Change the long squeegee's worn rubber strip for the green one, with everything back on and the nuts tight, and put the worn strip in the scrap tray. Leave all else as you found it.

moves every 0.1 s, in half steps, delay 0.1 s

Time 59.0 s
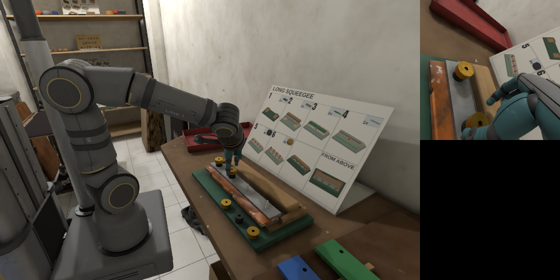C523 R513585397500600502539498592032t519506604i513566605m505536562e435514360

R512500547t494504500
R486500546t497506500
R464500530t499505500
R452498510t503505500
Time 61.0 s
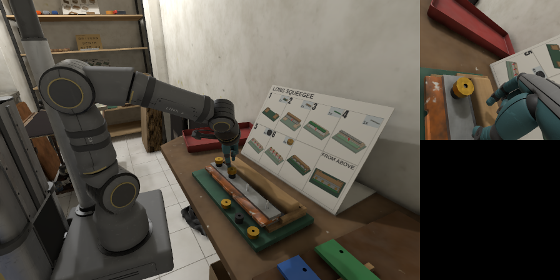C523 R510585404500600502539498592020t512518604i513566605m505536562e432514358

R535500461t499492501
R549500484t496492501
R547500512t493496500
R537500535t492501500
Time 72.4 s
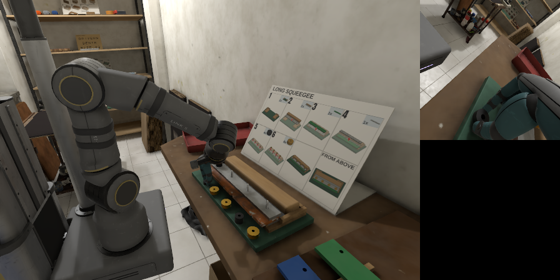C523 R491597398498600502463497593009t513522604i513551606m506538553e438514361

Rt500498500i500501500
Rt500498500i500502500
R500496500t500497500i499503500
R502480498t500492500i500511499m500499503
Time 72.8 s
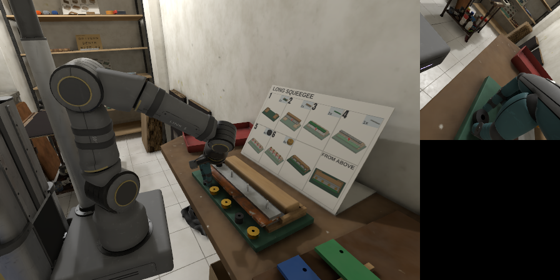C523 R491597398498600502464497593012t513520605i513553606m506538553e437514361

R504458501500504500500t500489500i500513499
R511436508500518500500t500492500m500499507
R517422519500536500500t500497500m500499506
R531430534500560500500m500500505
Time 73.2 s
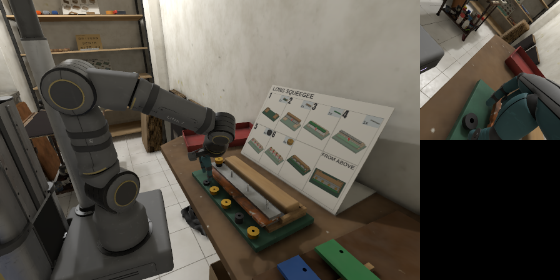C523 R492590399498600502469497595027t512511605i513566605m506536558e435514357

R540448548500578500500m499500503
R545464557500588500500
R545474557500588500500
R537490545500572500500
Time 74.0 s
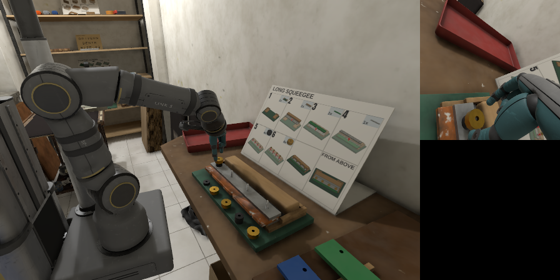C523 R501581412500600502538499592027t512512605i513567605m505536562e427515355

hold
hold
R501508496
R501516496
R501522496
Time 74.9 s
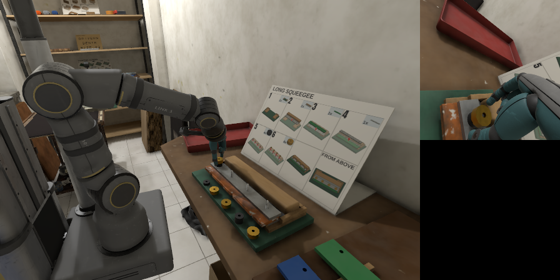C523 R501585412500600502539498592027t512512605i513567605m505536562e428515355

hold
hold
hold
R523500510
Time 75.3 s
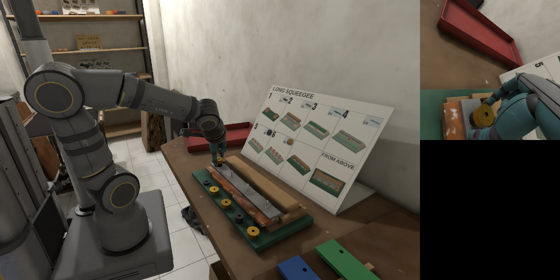C523 R501586412500600502539498592027t512512605i513567605m505536562e428515355

R543498522
R550498537
R538500547
R511500551t501502500
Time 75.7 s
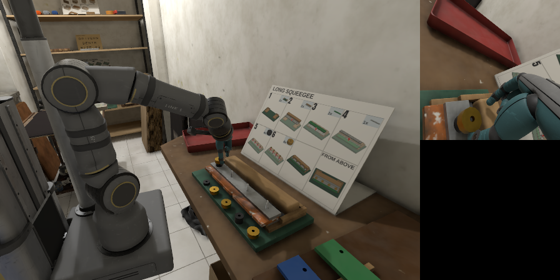C523 R506586415500600501539499592029t512510605i513567605m505536562e433514360

R487500549t502503500
R464500534t503503500
R451500514t505502500
R451500487t506500500
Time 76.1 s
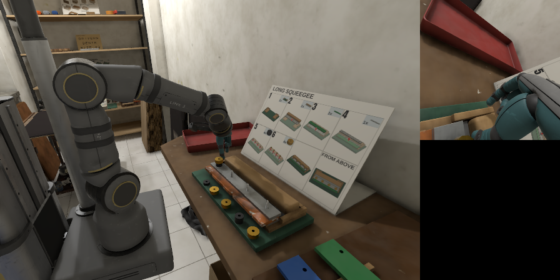C523 R505586423500600501538499592024t509515604i513567605m505536562e435514363

R466500464t506497500
R491498450t504495500
R515498450t501496500
R536498466t498495500
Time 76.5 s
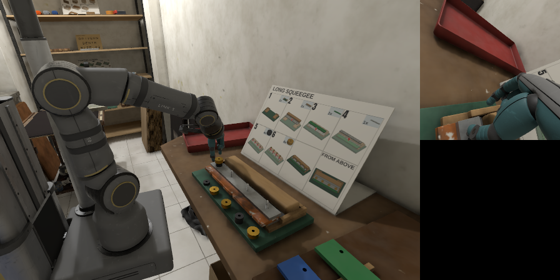C523 R500586418501600502539498592024t518514604i513567605m505536562e430515357

R551500487t495497500
R551500513t493499500
R539500535t492503500
R512500547t494507500
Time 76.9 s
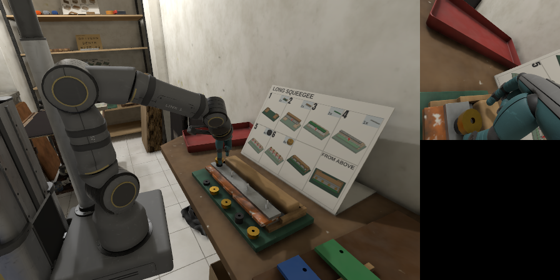C523 R507586416500600502539498592034t514505604i513567605m505536562e433514360

R487500549500500500500t497508500
R466500535t501508501
R453498514t504505501
R451500487t507503501
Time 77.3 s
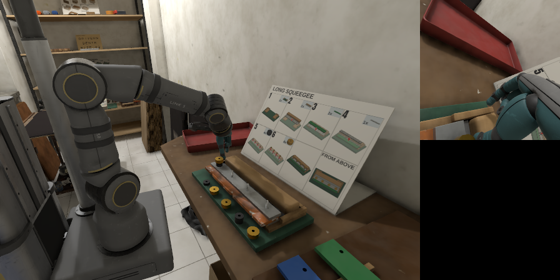C523 R506586423500600501539499592026t506513604i513567605m505536562e435514363

R461500465t507498501
R486502451t506494501
R513502449t503492501
R537500464t500491500
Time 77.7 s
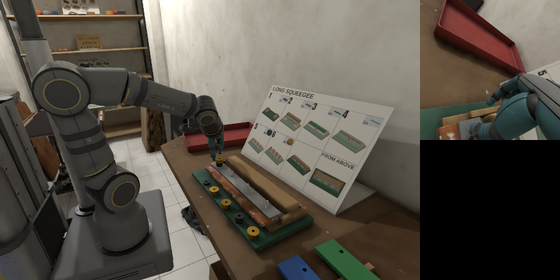C523 R500586419500600502539498592019t515519605i513567605m505536562e430515357

R551500487t497492500
R551500511t494495499
R539500533t492500499
R516500546t493506499
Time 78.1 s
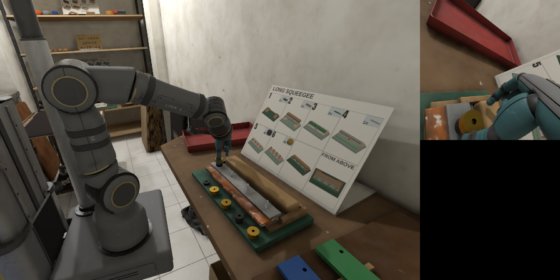C523 R507586416500600501539499592036t516503604i513567605m505536562e433514360

R491500549t496510500
R466502535t501510500
R451502514t505509501
R450504485t508505501
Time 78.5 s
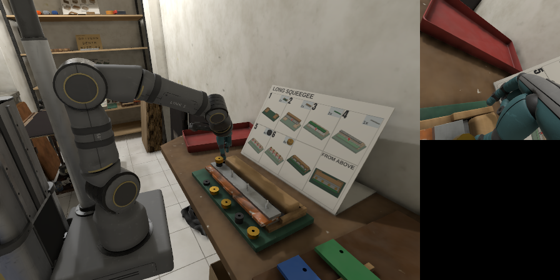C523 R507586422500600501539499592028t504510603i513567605m505536562e435514363

R464504463t509500501
R490502452t508495501
R515500450t504490502
R538498466t499488501
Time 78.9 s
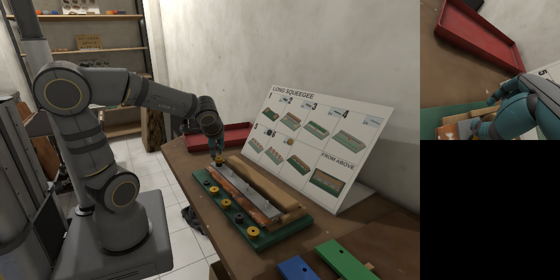C523 R500586418500600501539499592017t518521604i513567605m505536562e430515357

R551498487t495489501
R551498511t492492500
R539498531t491499500
R514498545t491505500
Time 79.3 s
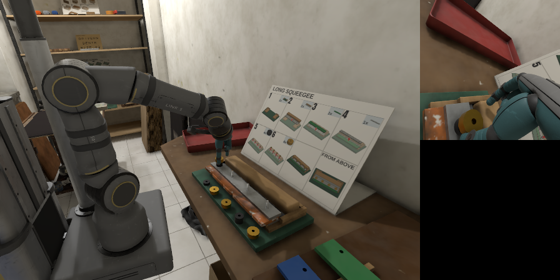C523 R507586416500600501539499592036t517502604i513567605m505536562e433514360

R490498547t494510500
R466500533t499512500
R453498514t504511500
R453500488t509508501e471506454
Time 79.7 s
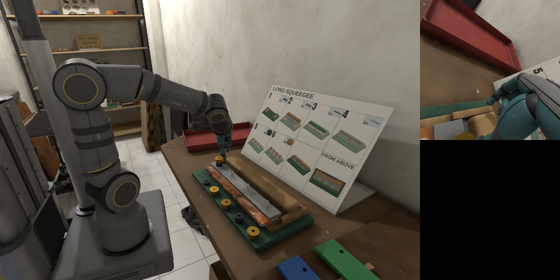C523 R506586423500600501539499592027t504512603i513567605m505536562e435514362

R465500466t510501501
R490502452t509495502
R515504448t506489502
R539504462t500484502
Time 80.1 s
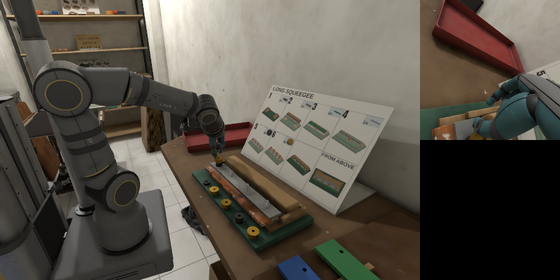C523 R501585420500600502539498592013t516526603i513567605m505536562e431515356

R552502483t494483502
R551500509t492485501
R539500533t489495500
R512500547t489504499
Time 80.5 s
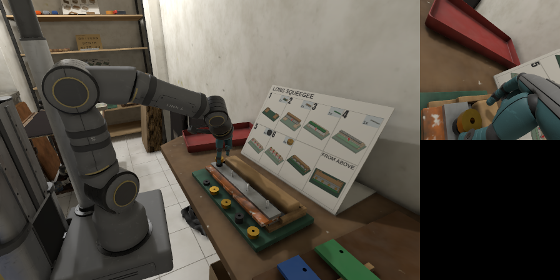C523 R506585416500600502539499592036t521503605i513567605m505536562e434514359

R487500549t491509500
R466498535t496512500
R453498516t502511500
R451500487t508509501
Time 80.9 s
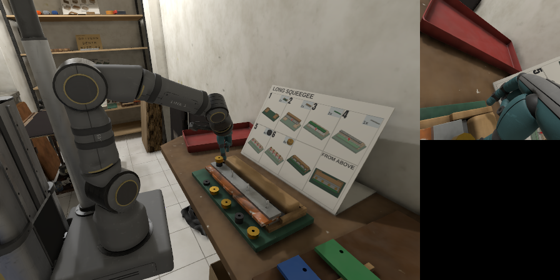C523 R506585423500600501539499592030t502509603i513567605m505536562e436514362

R461500465t510503501
R486502451t511497501
R511502447t508489502
R536504460t503483502
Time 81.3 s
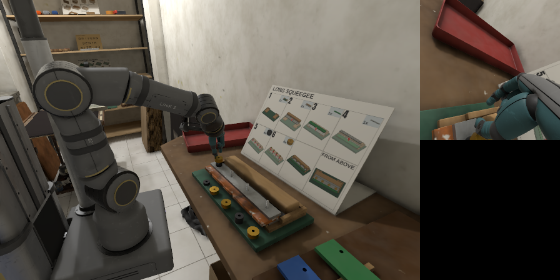C523 R500585419500600502539498592011t517527602i513567605m505536562e431515356

R552504479t496480503
R554502507t492484501
R541502534t491495500
R512500547t493501500
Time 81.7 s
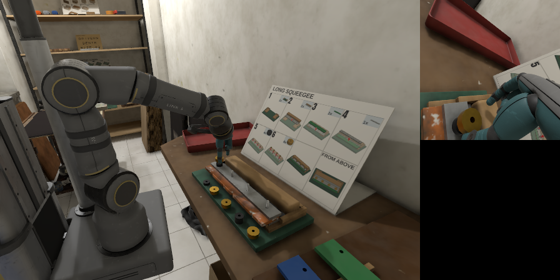C523 R507585415500600502539499592034t518505604i513567605m505536562e434514358

R486500546t496504500
R464500532t499507500
R451500512t503507501
R454498486t507504501
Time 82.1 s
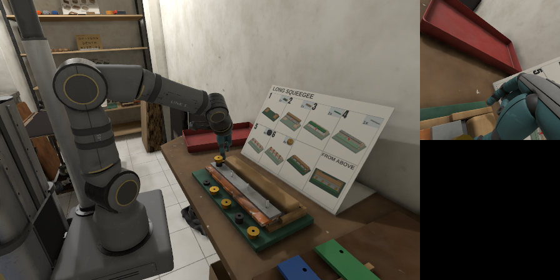C523 R507585422500600501539499592031t505508604i513567605m505536562e436514362

R464498461t508499501
R486500439t505496501
R506500430t501493500
R512500445t498494500
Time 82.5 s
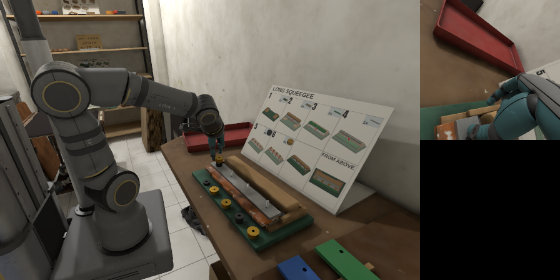C523 R500585419500600502539498592023t517516605i513567605m505536562e431515355

Rt496497500
R504498489t497500500
hold
Rt499502500
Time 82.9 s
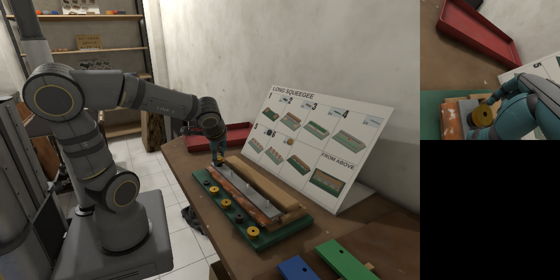C523 R502585412500600502539498592029t514510605i513567605m505536562e429516353

hold
R513500506
R536500516
R547500531
R546502540
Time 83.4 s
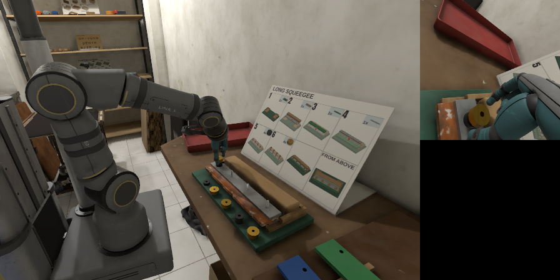C523 R503585413500600502539499592027t513512605i513567605m505536562e431515354

R524502547
R498502548
R475500538
R456500521
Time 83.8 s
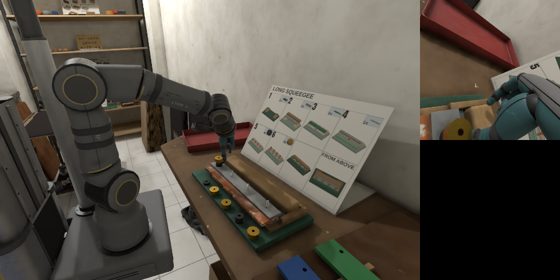C523 R509585420500600501539499592027t512512605i513567605m505536562e436514362

R450500497
R456502472t503496500
R476502451t502494500
R499502437t500493500e482510462
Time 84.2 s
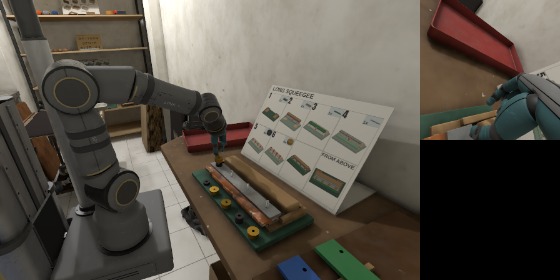C523 R501585422500600501539499592022t514516604i513567605m505536562e432514357

R512502443t498495500
R513502462t497497500
Rt498500500
Rt499502500
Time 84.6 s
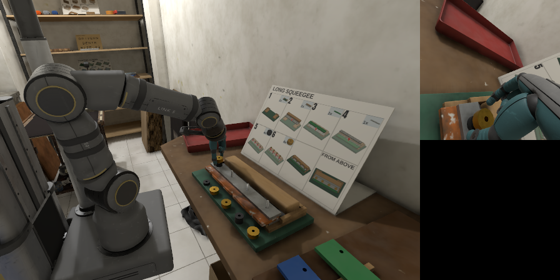C523 R501585413500600502539498592029t514510604i513567605m505536562e430516352

hold
hold
R523498510
R543498522
R548500537
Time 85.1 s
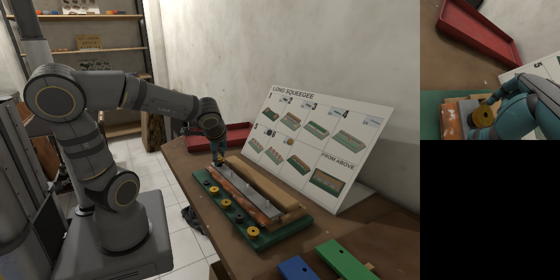C523 R502585413500600502539498592027t513511604i513567605m505536562e430516352

R537500545
R510500548
R485498548t501502500
R468500531
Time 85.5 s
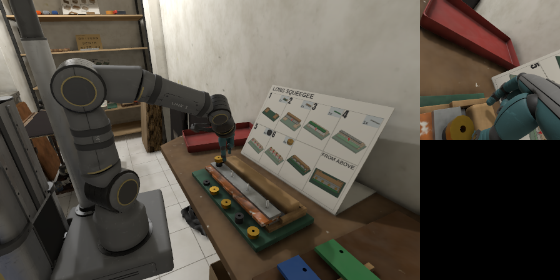C523 R508585418500600501539499592028t512511604i513567605m505536562e436514361

R458500509t503500500
R461500481
R470500460
R491500450t500495500
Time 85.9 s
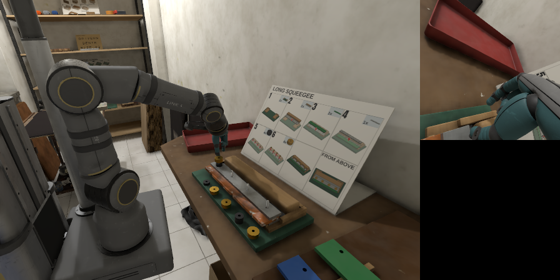C523 R503585423500600501539499592023t514516604i513567605m505536562e434514357

R513500449
R536500466t496495500
R549500486t494497500
R548500515t494501500
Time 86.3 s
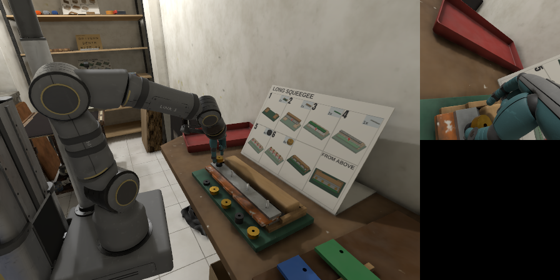C523 R502585415500600502539498592029t516509604i513567605m505536562e432515353

R534500536
R508500548t499503500
R486502546t501503500
R464500530t502502500
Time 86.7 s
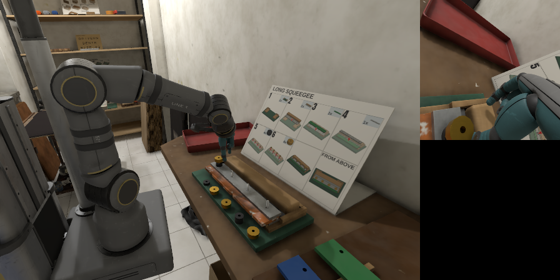C523 R508585418500600501539499592029t511510604i513567605m505536562e437514360

R452500508t504501500
R452500482t504499501
R466500460t503496501
R488498441
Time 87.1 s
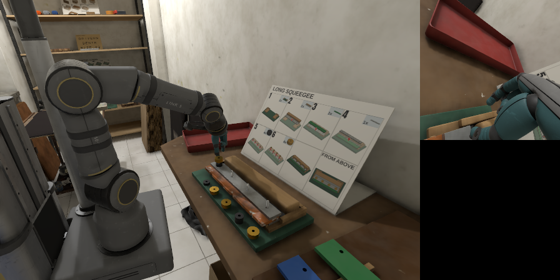C523 R502585423500600501539499592023t514516604i513567605m505536562e434515357

R505498436t499496500
R511498451
R509500473t498499500
Rt499501500
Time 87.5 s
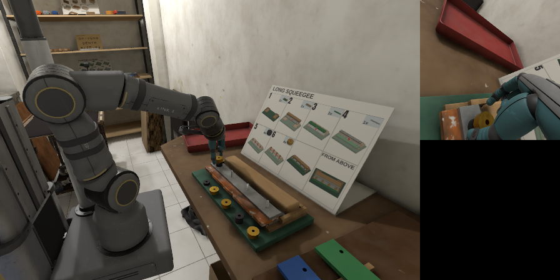C523 R501585413500600502539498592028t514511605i513567605m505536562e430516351

R503500496t499501500
hold
hold
R525500510
R546500524
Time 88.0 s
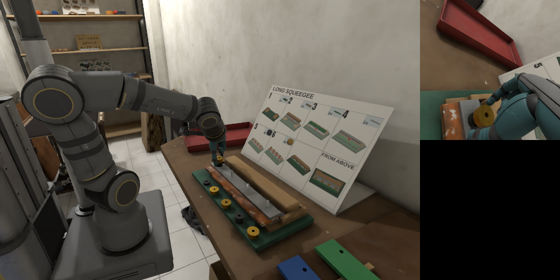C523 R501585412500600502539498592027t513511605i513567605m505536562e430516351

R552502538
R538500547
R512500549
R488498547t501502500
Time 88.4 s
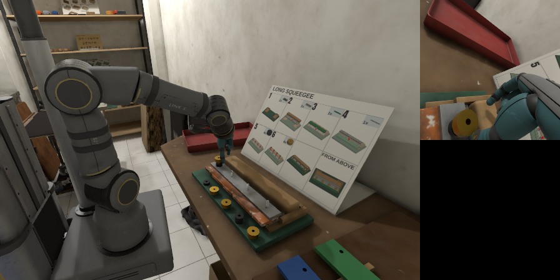C523 R507585416500600501539499592028t512511605i513567605m505536562e436514359

R467498529
R452498508t503501500
R454498482
R464500459t502496500e471512444
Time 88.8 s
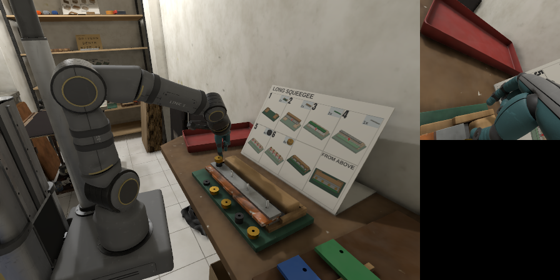C523 R504585423500600501539499592023t512516604i513567605m505536562e435514358

R486498443t500495500
R503496436t499495500
R511496451t498496500
R509496473t498499500
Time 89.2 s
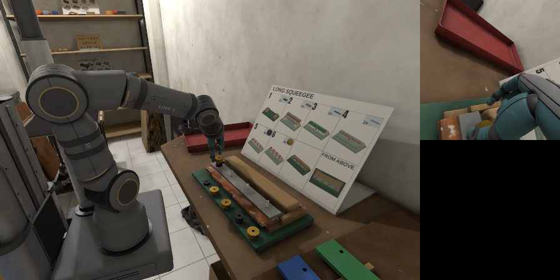C523 R500585415500600502539498592027t515512604i513567605m505536562e431516350

Rt498501500
hold
hold
hold
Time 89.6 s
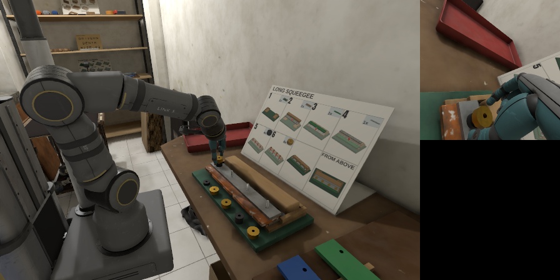C523 R501584412500600502539498592027t513512604i513567605m505536562e430516349

R502502500500498500500t500505500i500495500
R504506501500492500500
R506508501500486500500t500505500i500495500
R506506501500484502500t500504500i500495500
R504504501500486500500t500504500i500495500
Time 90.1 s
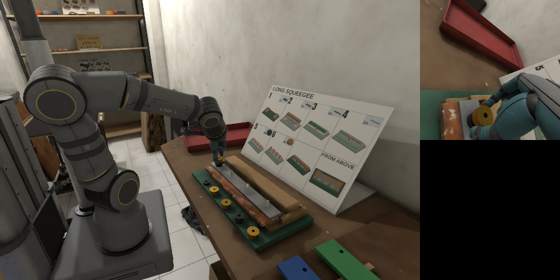C523 R501585412500600502534499594020t513516604i513562605m505536562e431516350

Rt500504500i500495500
Rt500504500i500495500
Rt500504500i500495500
R502500498500488500500t500499500i500495500
